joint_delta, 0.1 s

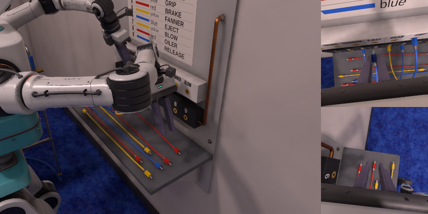R joints 101 50 -104 104 -100 100 -38, 468 -341 147, 4 -38 -92, -100 -1 -3, 26. L joints 108 12 -93 87 -94 87 -103, 536 7 250, 36 2 -93, 4 -100 0, 14. Torso joints 358. Camera 7 -901 687, 52 67 -53, 80 -61 1

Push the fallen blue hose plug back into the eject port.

L491490498473492484468486
